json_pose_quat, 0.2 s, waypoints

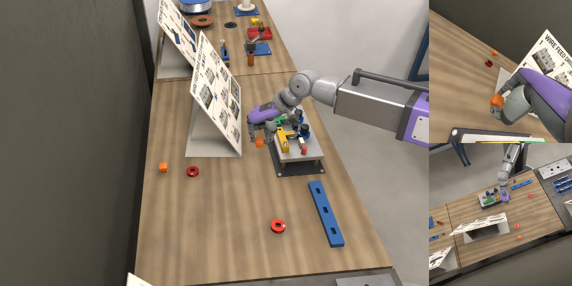R 547 -506 118, 0 0 -100, 90 -44 0, 9, tips 15 25 122, 16 66 123, 7 33 70, -8 29 64, -17 31 57. Base. Camera 815 267 834, -12 -74 -67, -98 21 -5
{"arm": {"position": [0.547, -0.506, 0.118], "rotation": [0.001, -0.848, -0.529, -0.001], "gripper": 0.009, "thumb": [0.015, 0.025, 0.122], "index": [0.016, 0.066, 0.123], "middle": [0.007, 0.033, 0.070], "ring": [-0.008, 0.029, 0.064], "little": [-0.017, 0.031, 0.057]}, "base": [0.000, 0.000, 0.000]}

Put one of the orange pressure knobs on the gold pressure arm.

{"arm": {"position": [0.531, -0.503, 0.135], "rotation": [0.001, -0.824, -0.567, -0.001], "gripper": 0.000, "thumb": [0.016, 0.036, 0.119], "index": [0.017, 0.055, 0.121], "ring": [-0.008, 0.029, 0.063], "little": [-0.016, 0.031, 0.058]}}
